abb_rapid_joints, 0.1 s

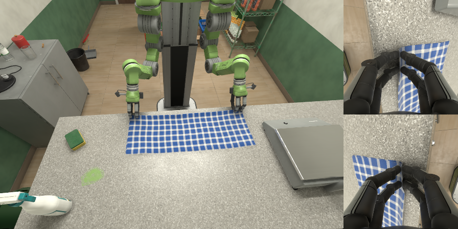R joints 17 -21 64 91 133 133 -65, 512 -317 28, 47 -10 -88, -88 -3 -47, 0, tips 18 -6 148, 18 10 147, -18 10 148, -18 -5 148. L joints 10 -22 63 93 130 133 -59, 514 275 28, 48 10 -87, 88 -3 48, 0, tips 18 5 147, 18 -11 147, -18 -9 148, -18 7 148. Torso joints 644. Camera 1028 -150 741, -58 5 -81, 8 100 0
T_ROB_R: MoveAbsJ [16.9,-20.7,63.6,90.8,133.5,133.1,-64.8], vmax, fine, tool0;
T_ROB_R: g_MoveTo 0.0;
T_ROB_R: Set_thumb [18.0,-5.6,147.8];
T_ROB_R: Set_index [18.4,10.2,147.4];
T_ROB_R: Set_middle [-18.4,9.9,148.2];
T_ROB_R: Set_ring [-18.4,-5.0,147.9];
T_ROB_L: MoveAbsJ [9.8,-22.3,63.0,93.5,130.2,133.0,-59.4], vmax, fine, tool0;
T_ROB_L: g_MoveTo 0.2;
T_ROB_L: Set_thumb [18.2,5.4,147.3];
T_ROB_L: Set_index [18.4,-10.8,147.4];
T_ROB_L: Set_middle [-18.4,-8.9,147.6];
T_ROB_L: Set_ring [-18.4,7.0,147.8];
Set_torso [644.5];

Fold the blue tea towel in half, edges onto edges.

T_ROB_R: g_MoveTo 19.4;
T_ROB_R: Set_thumb [18.0,-20.9,146.7];
T_ROB_R: Set_index [18.4,20.5,146.8];
T_ROB_R: Set_middle [-18.4,20.4,146.5];
T_ROB_R: Set_ring [-18.4,-20.6,146.8];
T_ROB_L: g_MoveTo 20.6;
T_ROB_L: Set_thumb [18.2,21.0,146.7];
T_ROB_L: Set_index [18.4,-21.2,146.7];
T_ROB_L: Set_middle [-18.4,-20.9,146.9];
T_ROB_L: Set_ring [-18.4,20.6,147.2];
